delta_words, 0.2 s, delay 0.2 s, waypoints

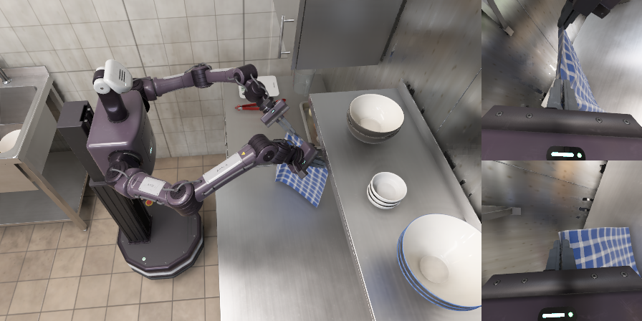R 279 986 697, 81 56 15, -49 80 -34, 2. L 182 985 851, 67 50 -54, -74 52 -43, 3. Camera 2172, -1 81 59, 100 2 0

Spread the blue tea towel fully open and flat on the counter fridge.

R left 75 down 58 near 55 tipnear 2 tipleft 3 open 2 L left 76 down 57 near 54 tipaway 0 close 3
